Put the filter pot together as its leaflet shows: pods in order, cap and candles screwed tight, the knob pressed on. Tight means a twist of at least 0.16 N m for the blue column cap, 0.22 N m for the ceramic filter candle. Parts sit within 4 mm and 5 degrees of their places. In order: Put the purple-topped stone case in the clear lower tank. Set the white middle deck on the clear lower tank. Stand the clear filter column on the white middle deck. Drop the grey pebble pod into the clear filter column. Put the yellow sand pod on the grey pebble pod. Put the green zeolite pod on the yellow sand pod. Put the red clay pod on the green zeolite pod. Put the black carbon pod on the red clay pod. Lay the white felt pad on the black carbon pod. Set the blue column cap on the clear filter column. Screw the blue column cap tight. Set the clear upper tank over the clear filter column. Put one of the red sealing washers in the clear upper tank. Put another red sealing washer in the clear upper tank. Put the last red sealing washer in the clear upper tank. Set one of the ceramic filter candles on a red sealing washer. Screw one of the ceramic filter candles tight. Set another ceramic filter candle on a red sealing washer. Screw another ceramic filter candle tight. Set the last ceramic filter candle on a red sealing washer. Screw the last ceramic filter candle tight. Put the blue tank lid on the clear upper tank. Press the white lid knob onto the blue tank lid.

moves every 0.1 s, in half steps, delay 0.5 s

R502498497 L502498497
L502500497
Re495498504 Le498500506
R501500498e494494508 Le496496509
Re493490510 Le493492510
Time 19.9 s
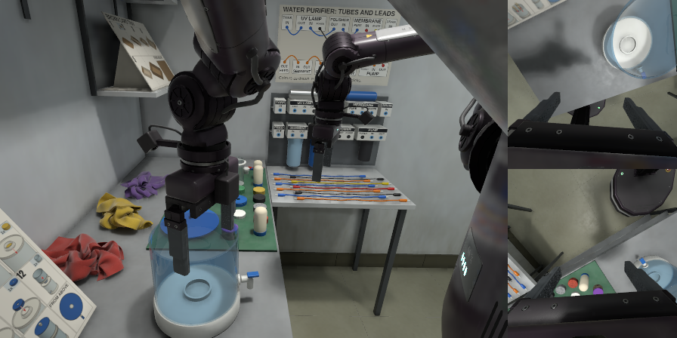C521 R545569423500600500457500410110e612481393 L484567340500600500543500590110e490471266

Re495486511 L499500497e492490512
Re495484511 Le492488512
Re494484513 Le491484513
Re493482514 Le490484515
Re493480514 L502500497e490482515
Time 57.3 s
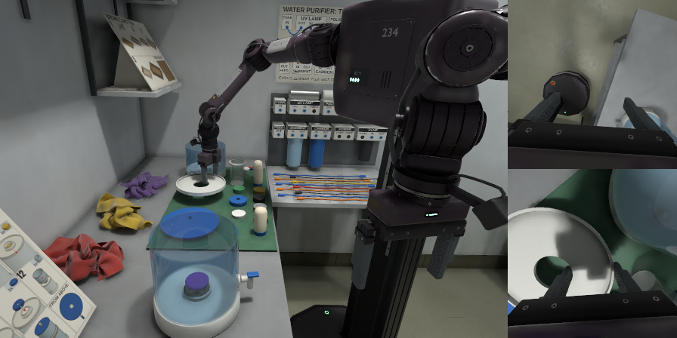C521 R457626536501600500545500589069e505498539 L551570329500600501402500481110e617473311

R501496498499500502500
hold
R503492499
R503474495
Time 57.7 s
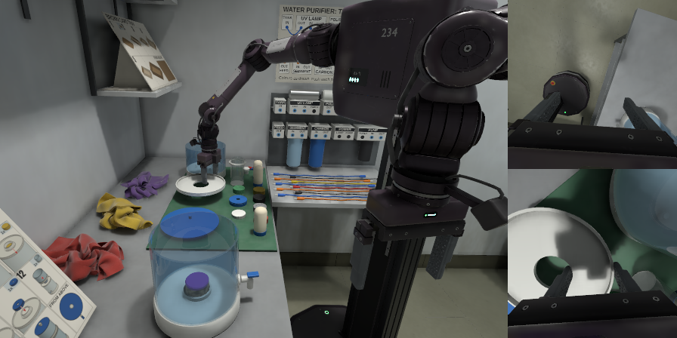C521 R456626536501600500545499589069e505498539 L551570329500600501402500481110e617473311

R503452488
R507434471
R511424452
R512428433
R515438418
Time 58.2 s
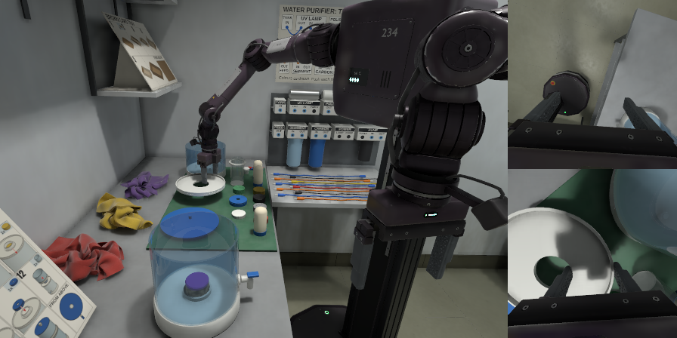C521 R456625536501600500545500589069e506497540 L551570329500600501402500481110e617473311

R516448409
R517454408
R518458406
R518462403
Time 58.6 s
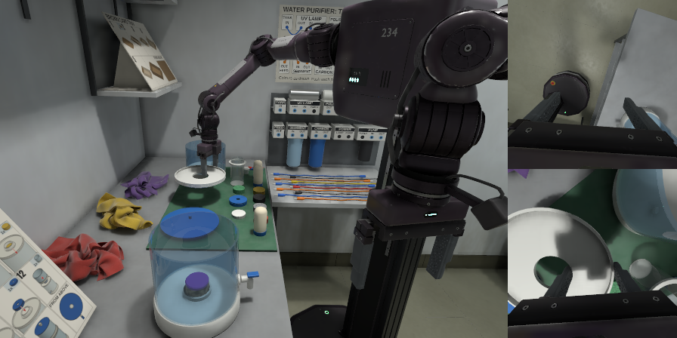C521 R457611528500600500545500589069e513493545 L551570329500600501402500481110e617473311

R519464401
R519466401
R519468401
R519470401e447500454
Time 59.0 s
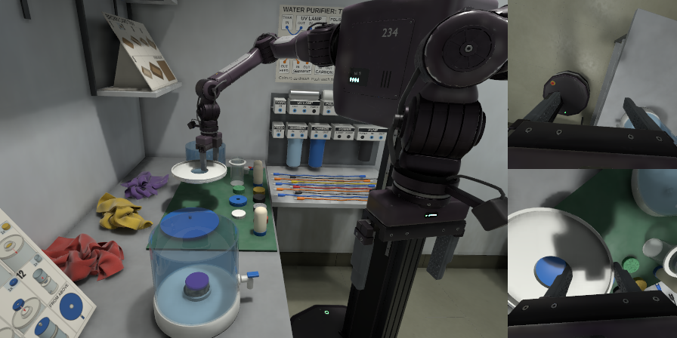C521 R460600508500600500545500589069e512492545 L551570329500600501402500481110e617473311

R518472399 Le496504499
R517474400500502500500
R520478400
R518478399
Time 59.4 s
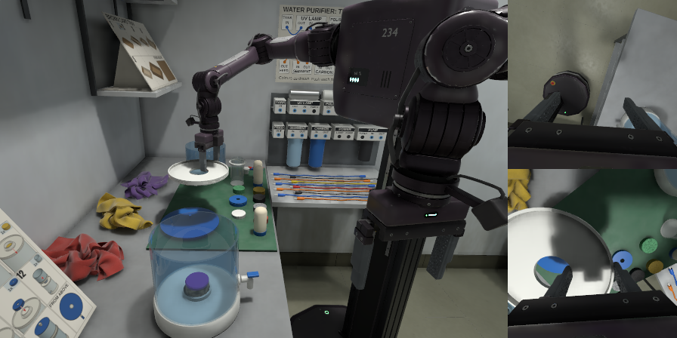C521 R464593486500600500545500589069e504494539 L551570329500600501402500481110e617473311

R518480399497500501500e452496424
R520482400e453482412
R518484399e457470403 Le496500499
R518486399e467476400
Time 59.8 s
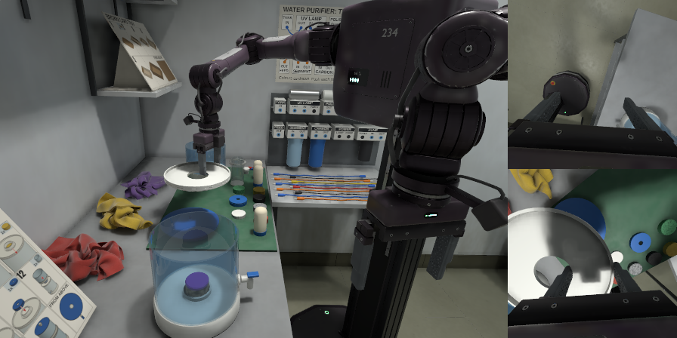C521 R467587464500600501546499589069e492494526 L551570329500600501402500481110e618474311

R520490400e474470395
R520492400e483462387
R517494400e491478392
R516500402e499500398
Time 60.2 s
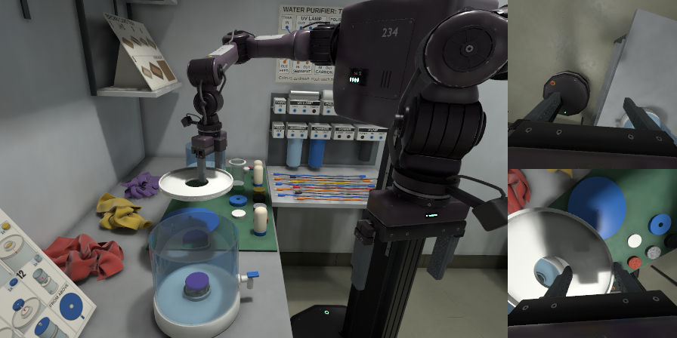C521 R471583441501600500546500589069e482490507 L551570329500600501402500481110e618474311

R517504408
R515506418
R511512442
R508518467
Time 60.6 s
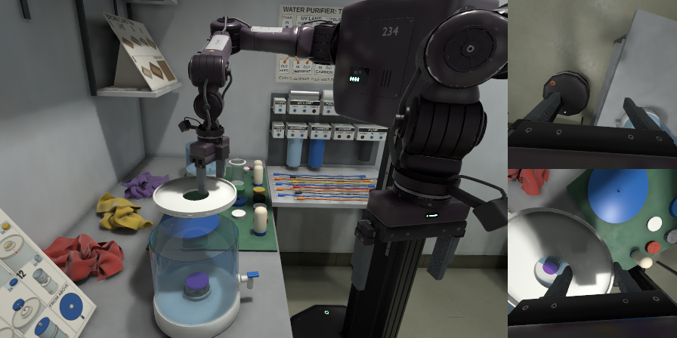C521 R474582419500600500546499589069e478484484 L551570329500600501402500481110e618473311

R503510488
hold
hold
hold
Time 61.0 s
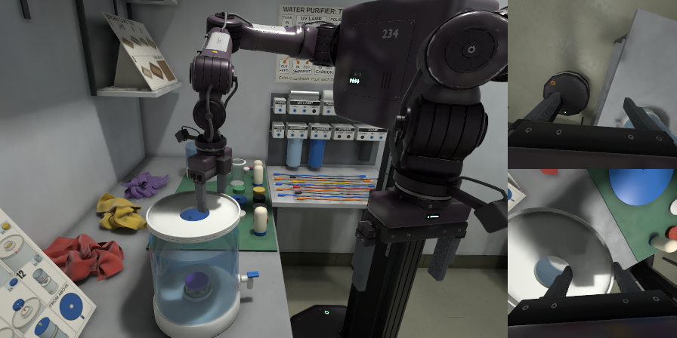C521 R477584399500600500546500589069e479486466 L551570329500600501402500481110e618474311

hold
hold
hold
R501500506
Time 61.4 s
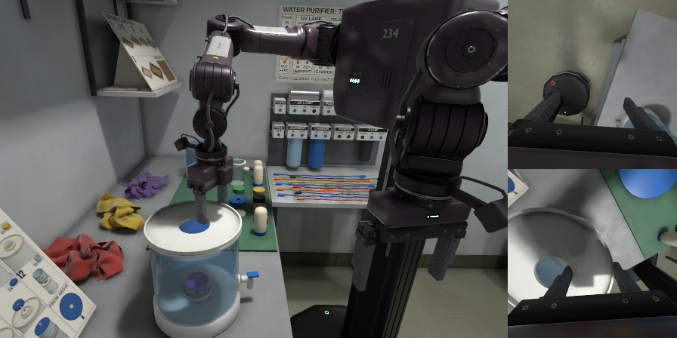C521 R478586396500600500546500589069e480488464 L551570329500600501402500481110e618474311

hold
hold
hold
R501496503
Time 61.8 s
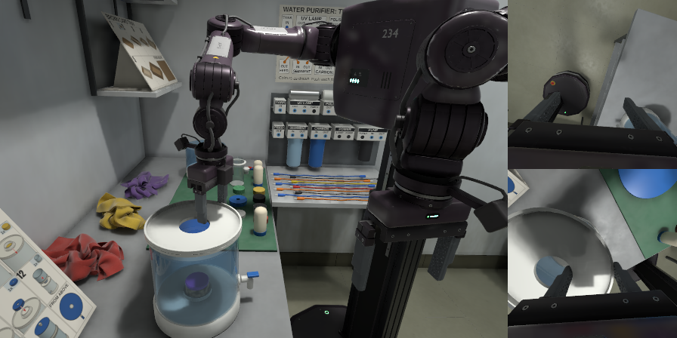C521 R478586396500600500546500589069e480488464 L551570329500600501402500481110e618474311

R501500503
R501504503
R499510504
R499510504
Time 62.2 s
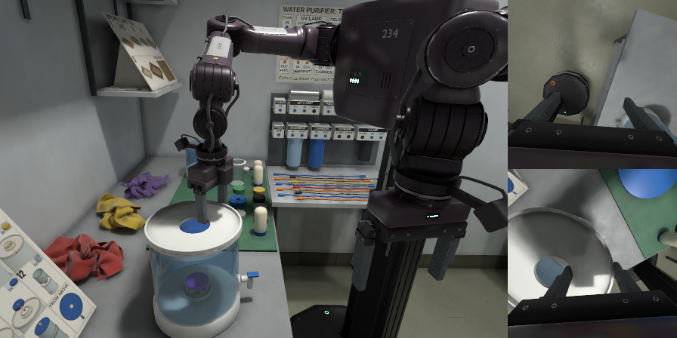C521 R478586396500600500546500589069e480488465 L551570329500600501402500481110e618474311

R501510503
R501510503
R501508503
hold
R502498504
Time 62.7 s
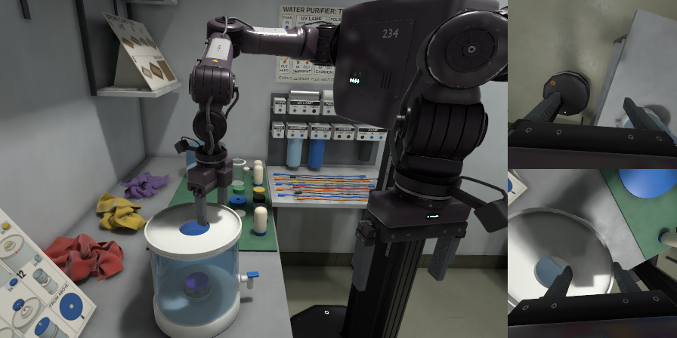C521 R478588396501600500546500589069e480489464 L551570329500600501402500481110e618474311

hold
hold
R501498503500500500514
R501498503500500500512
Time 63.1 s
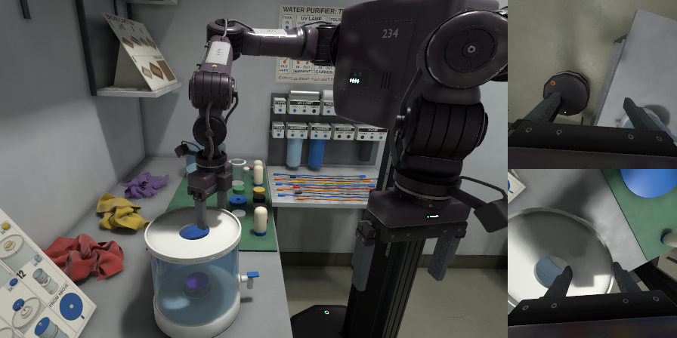C521 R478590396500600500546500589069e480490464 L551570329500600501402500481110e618474311

hold
hold
hold
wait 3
R502478504
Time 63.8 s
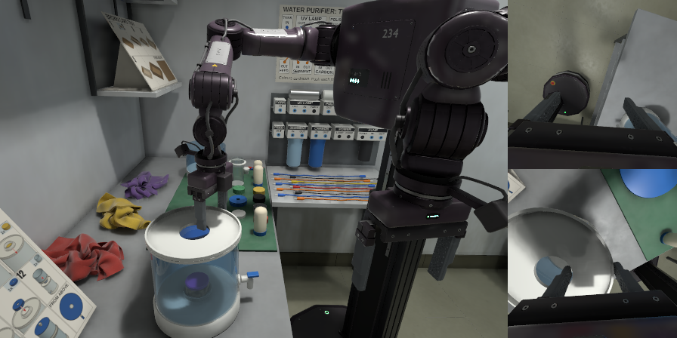C521 R478590396500600500546500589082e480490464 L551570329500600501402500481110e618474311

R502458504
R501460513
R503472528
R502482554
R502490579e493484563
R504496597e495488582
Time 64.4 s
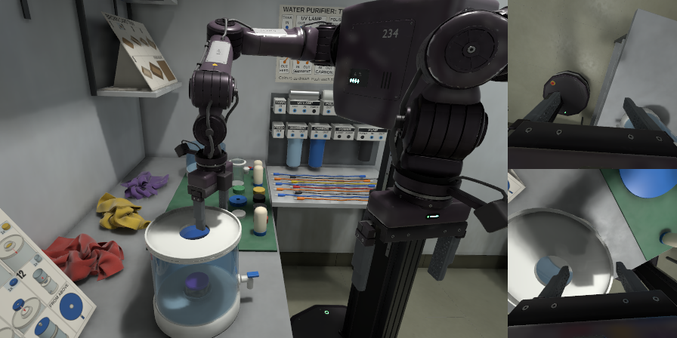C521 R478587396500600500546500589081e479488465 L551570329500600501402500481110e618474311

R506498608
R506500613
R506502613
R505504610
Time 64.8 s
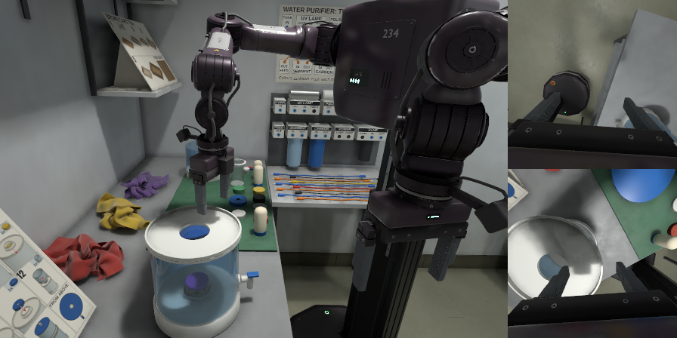C521 R478581404500600500546500589081e478484476 L551570329500600501402500481110e618474311

R505506610
R505506610
R505506610
R505506610
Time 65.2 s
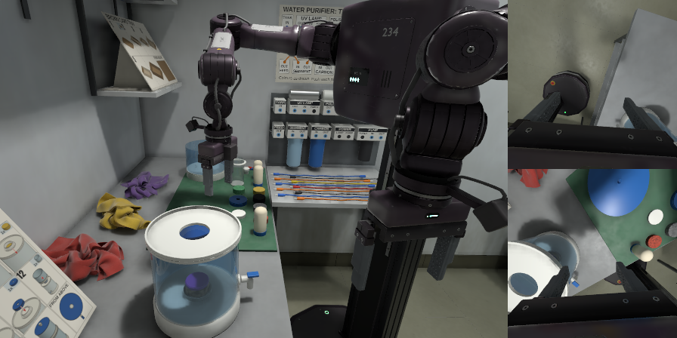C521 R479581428500600499546500589081e480484500 L551570329500600501402500481110e618474311

R505508610500498500500
R505508610
R505508610
R507510607
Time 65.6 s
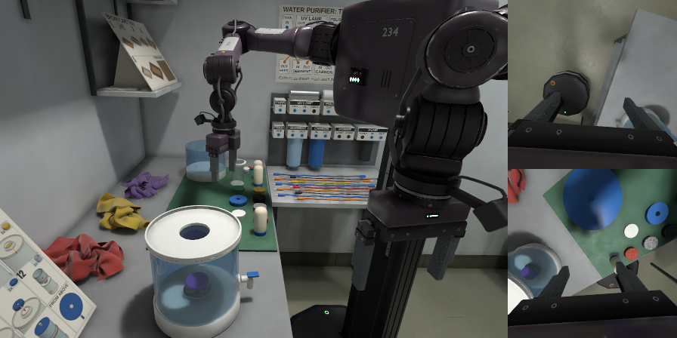C521 R480583452500600500546500589081e490487523 L551570329500600501402500481110e618474311

R506510608
R506510608
R506510608
R505510607e571490524
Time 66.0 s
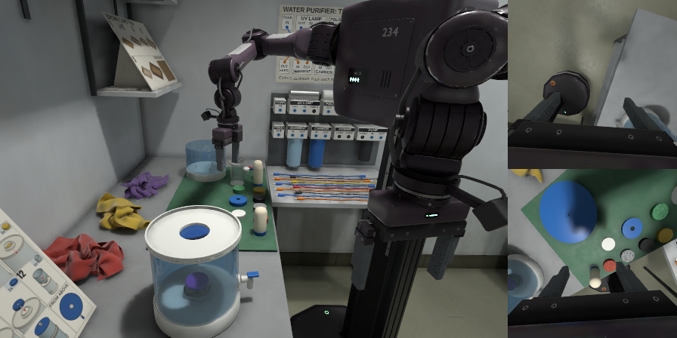C521 R481584476500600499545501589081e510491543 L551570329500600501402500481110e618474311

R505512607502498501503e559480516
R503512609e553482512
R505512607e547490505
R506516608e537494506
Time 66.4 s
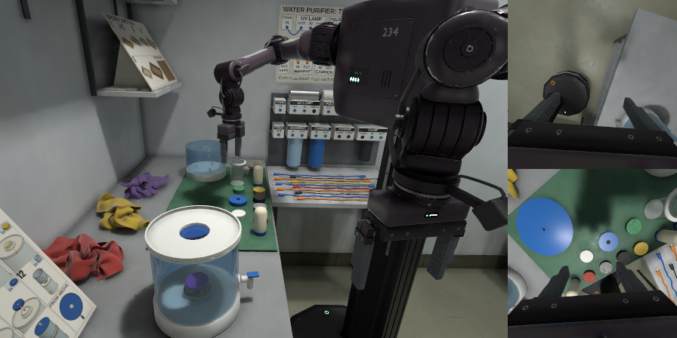C521 R482587500500600499545501589081e531494553 L551570329500600501402500481110e617474311

R506518605500500500496e527496506
R506520598e515498503
R505524588e504498501
R504528561
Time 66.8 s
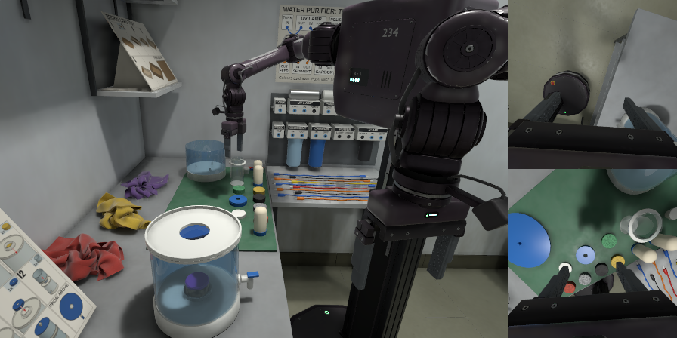C521 R483590525500600500544500590083e544490556 L551570329500600501402500481110e617474311

R504526534
R503514514
hold
hold
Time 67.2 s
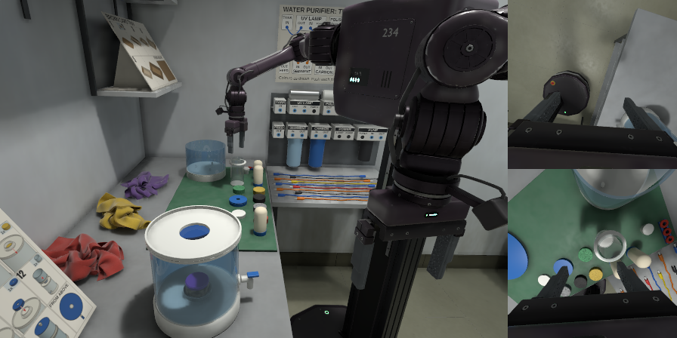C521 R484594547500600499544500590080e548490556 L551570329500600501402500481110e617474311

hold
hold
R502500497
R503498495
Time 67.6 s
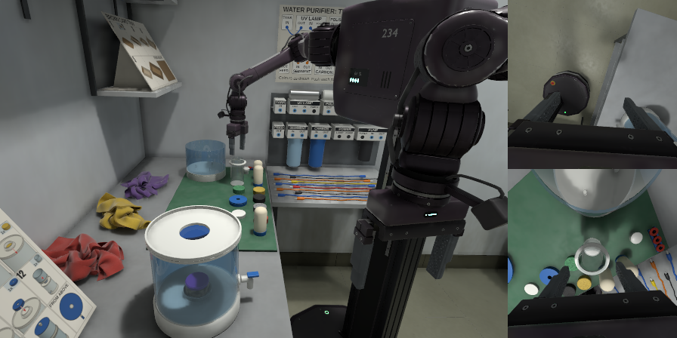C521 R484599554500600500544500590080e547490556 L551570329500600501402500481110e617474311

hold
hold
hold
R503522499
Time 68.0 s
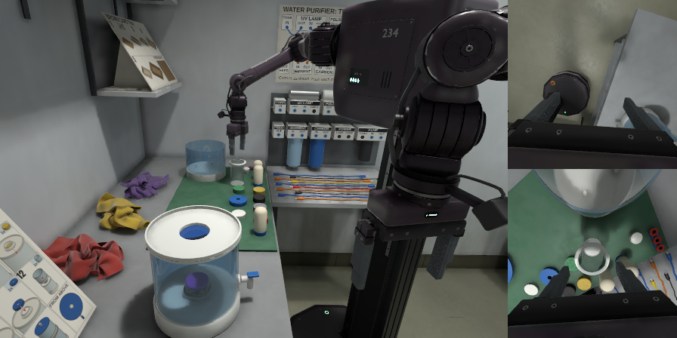C521 R484599554500600500544500590080e547490556 L551570329500600501402500481110e617474311

R504542501
R503544499
R503536499
R503520499
Re501506498
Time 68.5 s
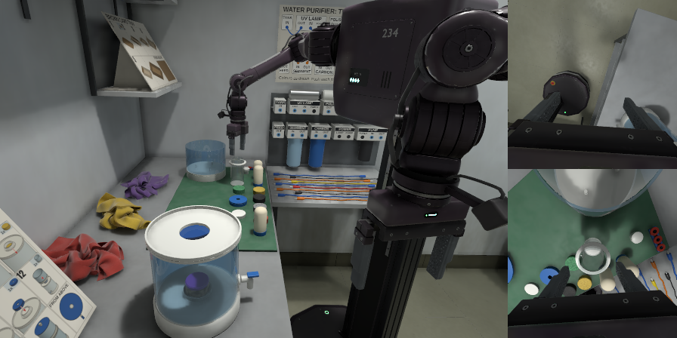C521 R484599554500600500544500590080e546490556 L551570329500600501402500481110e617474311

hold
R504498501500500500460
R503498499500500500460
R503498499500500500460
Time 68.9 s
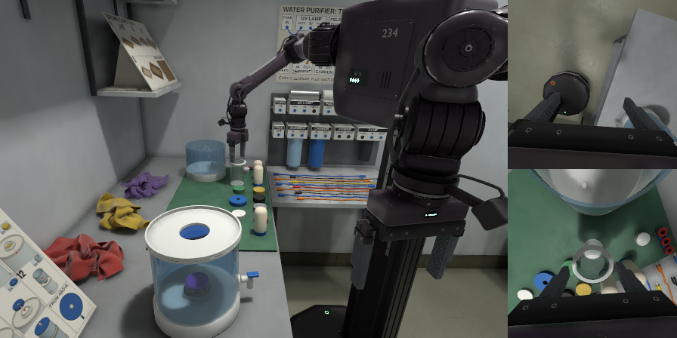C521 R485609554501600500544500590080e541491556 L551570329500600501402500481110e617474311

hold
hold
R503498499502500501460
R503494499502500501490
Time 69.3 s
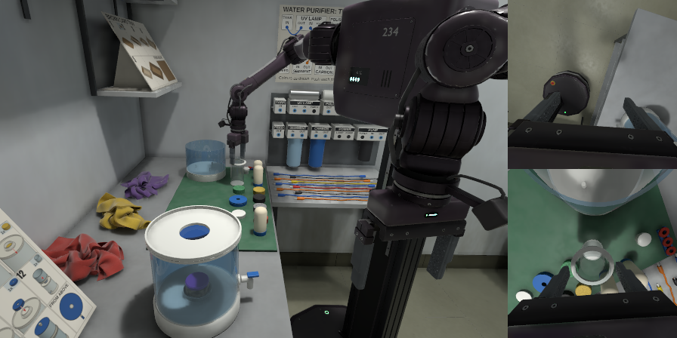C521 R485609554500600500544500590080e542492556 L551570329500600501402500481110e617474311

R502476501500500500490
R501456498500500500490
R503452499
R503460499
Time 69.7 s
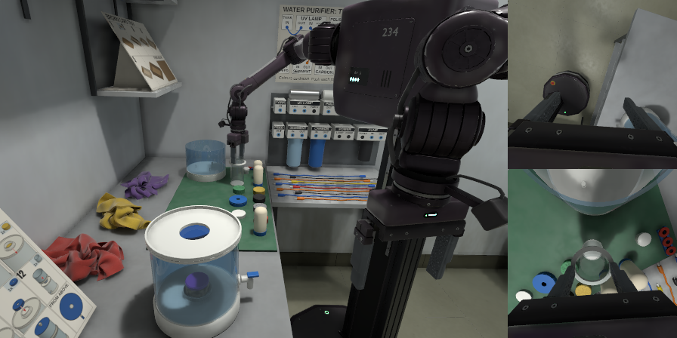C521 R485609554500600500544500590061e542492556 L551570329500600501402500481110e617474311

R503476499
hold
hold
hold
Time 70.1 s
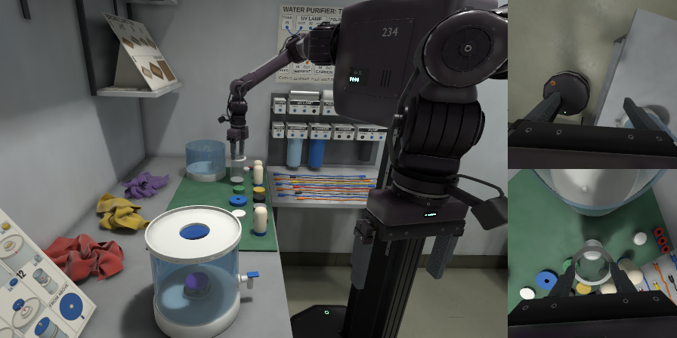C521 R485602554500600500544500590061e546490556 L551570329500600501402500481110e617474311

hold
hold
R501486484e504504501
R500476464e507504500
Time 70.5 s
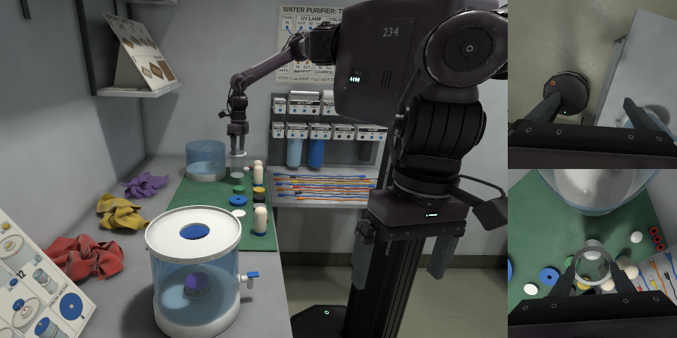C521 R485599554500600500544500590061e547489556 L551570329500600501402500481110e617474311

R497472440e500504500
R496474417e490504500
R493474403e477506499
R495476397498498499500e466506496
R494476395e457506495
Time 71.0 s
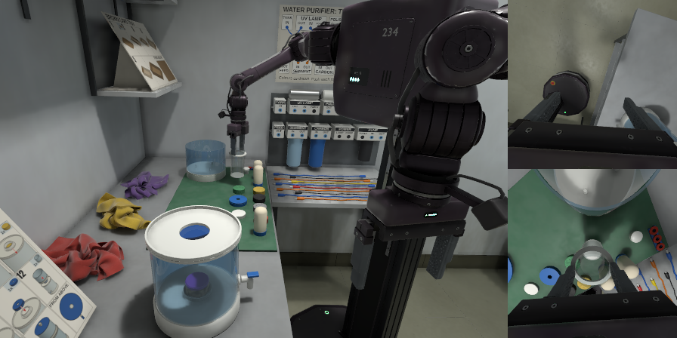C521 R484597551500600500544500590061e548490556 L551570329500600501402500481110e617474311

R494476395e448506491
R496474396500498500500e440504488
R495472397e434502484
R495470397e425504475
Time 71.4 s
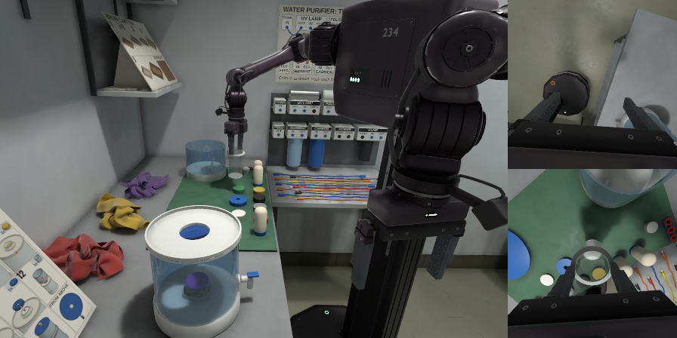C521 R483592533500600500544500590061e544491556 L551570329500600501402500481110e617474311

R495468397
R494466399500498500500
R494464399
R495464400500498500500
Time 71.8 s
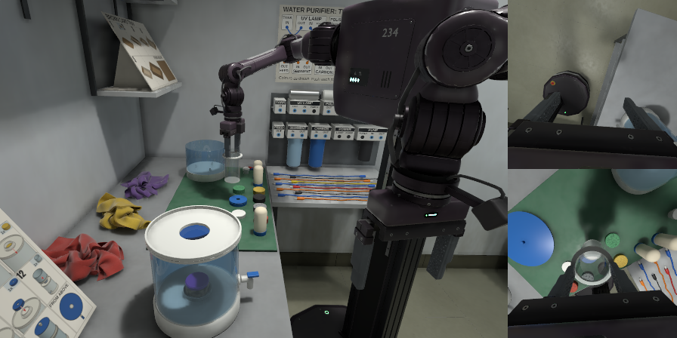C521 R481587510500600500543500590061e531492553 L551570329500600501402500481110e617474311

R495462400
R494460402
R494458402498498499500e425474422 Le496502499
R495458400e431454412
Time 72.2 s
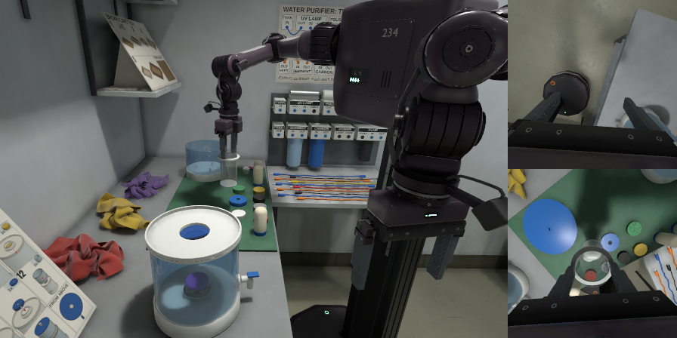C521 R479580487500600500542500591061e513491545 L551570329500600501402500481110e617474311

R494458402500498500500e440444411
R496460403e452438404
R495460400e463428398
R494460402499498502500e477424395
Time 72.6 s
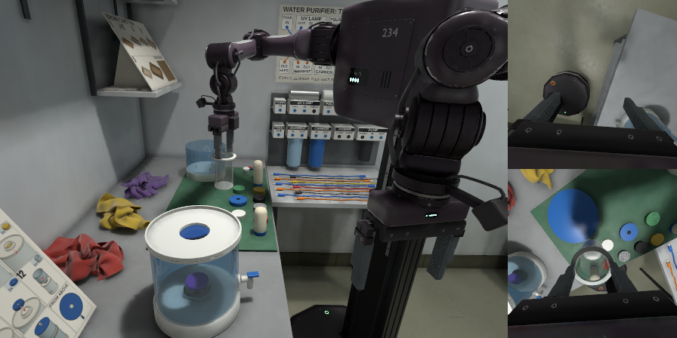C521 R477572464500600500541500591061e496488531 L551570329500600501402500481110e618474311

R494460402e486436396
R494464402e491456400
R494468402e500460396
R494472399498498499500e506468395
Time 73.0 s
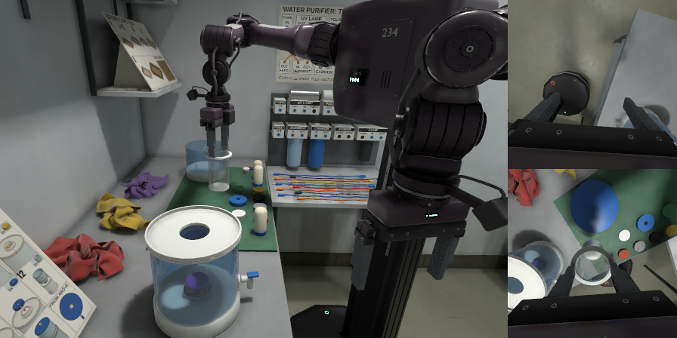C521 R475563442501600500540499592061e485474510 L551570329500600501402500481110e618475311

R494474399
R495480397499498502500
R494488399
R495502407
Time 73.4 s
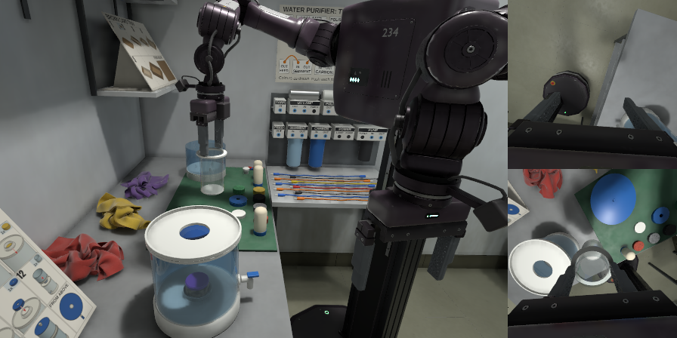C521 R474555420500600500539499592061e483462487 L551570329500600501402500481110e618474311

R494514423
R495524453
R497526479
R501516496
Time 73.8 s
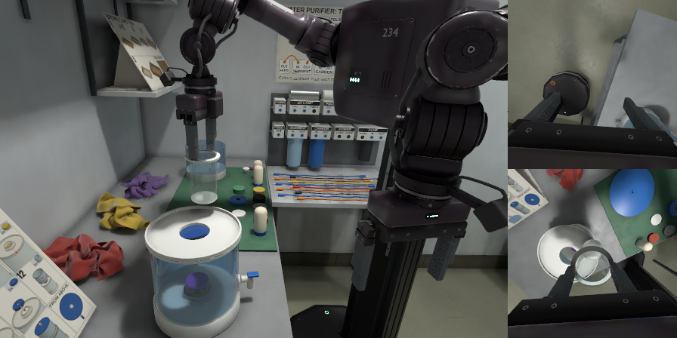C521 R472550397500600500538499592061e486460464 L551570329500600501402500481110e618474311

hold
R501500506
hold
hold
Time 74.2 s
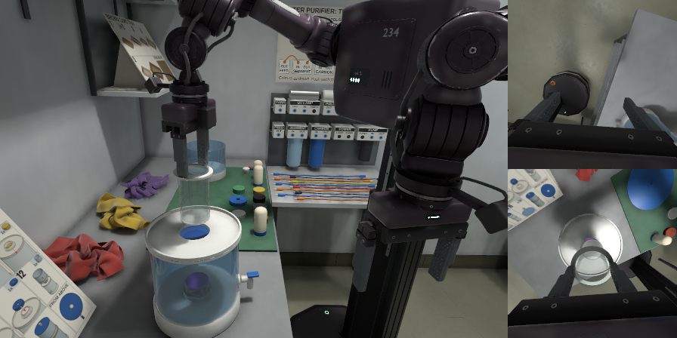C521 R471554381500600501538499592061e489465452 L551570329500600501402500481110e618474311

hold
R501498506
R502498508
R500498507
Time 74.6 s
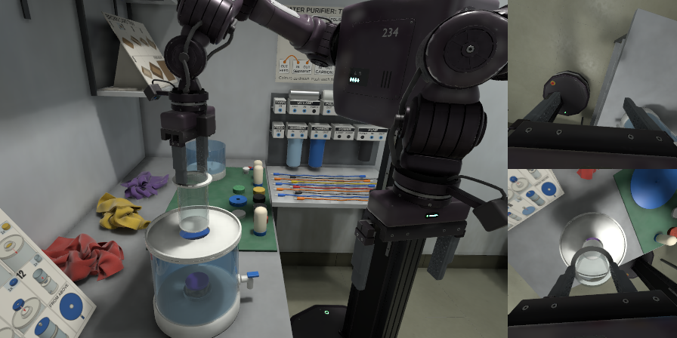C521 R470556381500600500538500592061e488465452 L551570329500600501402500481110e618474311

hold
hold
R502510504
R501522506
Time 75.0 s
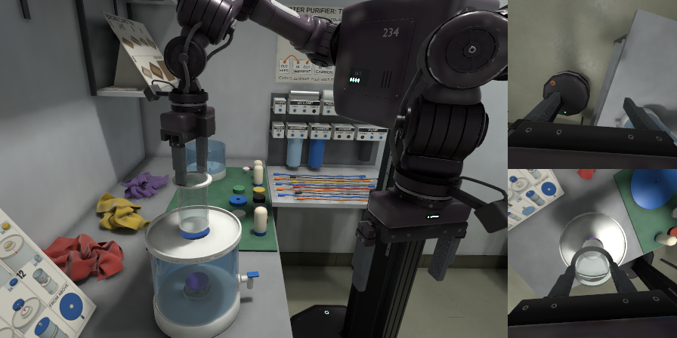C521 R470556381500600500538500592061e488465452 L551570329500600501402500481110e618474311

R501524506
R502522504
R502524504
R501530503e502514487
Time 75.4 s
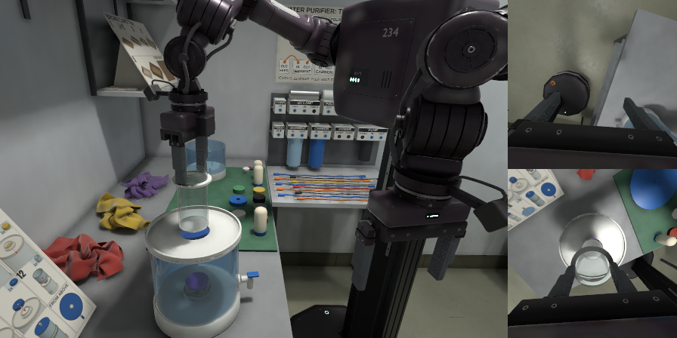C521 R470556381500600500538500592061e488466452 L551570329500600501402500481110e618474311

R501548503
R502564504
R502572504
R501570503
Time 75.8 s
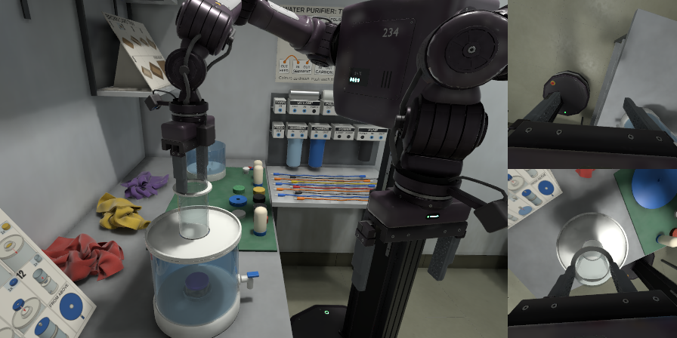C521 R470562382500600500538500592061e487469451 L551570329500600501402500481110e618474311

R501558503
R501540503
R502518504
R502504504
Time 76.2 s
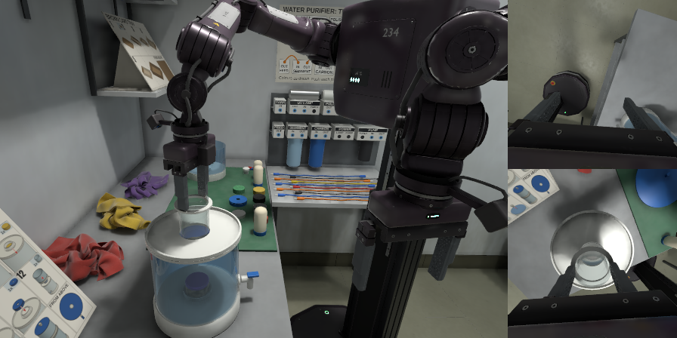C521 R470574382500600500538500592061e486476449 L551570329500600501402500481110e618474311

hold
hold
R501500503500500500515
hold
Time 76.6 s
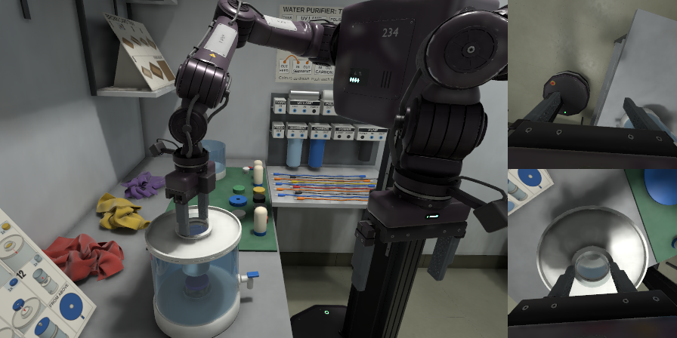C521 R470586382500600500538500592061e486482447 L551570329500600501402500481110e618474311

hold
hold
hold
hold
hold
